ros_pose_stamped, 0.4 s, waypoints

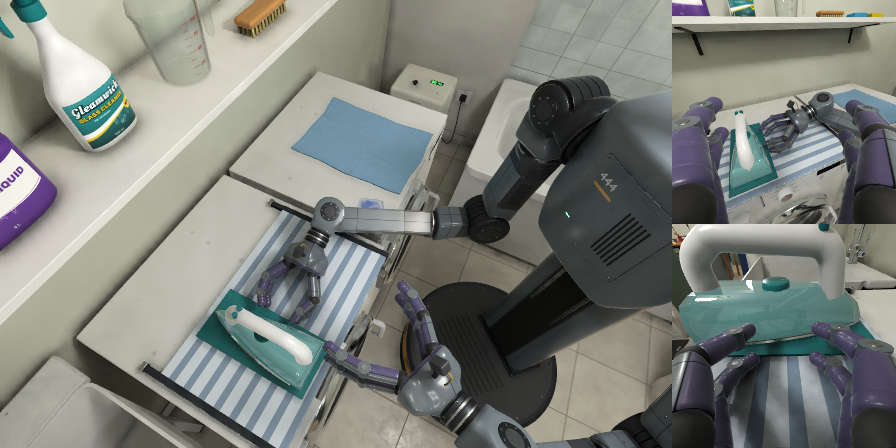R 711 -147 33, 67 66 -35, 70 -71 0, 70, tips 22 -44 176, 22 45 176, -22 45 176, -22 -44 176. L 558 13 259, 40 -91 -14, -92 -39 -8, 151, tips 22 88 176, 22 -88 176, -22 -88 176, -22 88 176. Camera 683 194 909, -17 -52 -84, -96 29 1
right_pose: {position: {x: 0.7109, y: -0.1465, z: 0.0325}, orientation: {x: -0.759, y: -0.314, z: -0.528, w: 0.217}}
right_gripper: {position: 0.0695}
right_thumb: {thumb_x: 0.0221, thumb_y: -0.0442, thumb_z: 0.1761}
right_index: {index_x: 0.0221, index_y: 0.0446, index_z: 0.1762}
right_middle: {middle_x: -0.0221, middle_y: 0.0447, middle_z: 0.1759}
right_ring: {ring_x: -0.0221, ring_y: -0.0444, ring_z: 0.1758}
left_pose: {position: {x: 0.5582, y: 0.0135, z: 0.2589}, orientation: {x: 0.615, y: -0.436, z: 0.565, w: 0.336}}
left_gripper: {position: 0.1513}
left_thumb: {thumb_x: 0.0221, thumb_y: 0.0876, thumb_z: 0.1759}
left_index: {index_x: 0.0221, index_y: -0.0877, index_z: 0.1758}
left_middle: {middle_x: -0.0221, middle_y: -0.0877, middle_z: 0.1758}
left_ring: {ring_x: -0.0221, ring_y: 0.0877, ring_z: 0.1758}

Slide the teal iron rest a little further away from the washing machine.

right_pose: {position: {x: 0.7131, y: -0.1446, z: 0.0354}, orientation: {x: -0.759, y: -0.311, z: -0.530, w: 0.215}}
right_gripper: {position: 0.0699}
right_thumb: {thumb_x: 0.0221, thumb_y: -0.0444, thumb_z: 0.1761}
right_index: {index_x: 0.0221, index_y: 0.0450, index_z: 0.1762}
right_middle: {middle_x: -0.0221, middle_y: 0.0450, middle_z: 0.1762}
right_ring: {ring_x: -0.0221, ring_y: -0.0443, ring_z: 0.1768}
left_pose: {position: {x: 0.5590, y: 0.0143, z: 0.2585}, orientation: {x: 0.615, y: -0.436, z: 0.565, w: 0.336}}
left_thumb: {thumb_x: 0.0221, thumb_y: 0.0861, thumb_z: 0.1764}
left_index: {index_x: 0.0221, index_y: -0.0857, index_z: 0.1763}
left_middle: {middle_x: -0.0221, middle_y: -0.0857, middle_z: 0.1763}
left_ring: {ring_x: -0.0221, ring_y: 0.0857, ring_z: 0.1763}
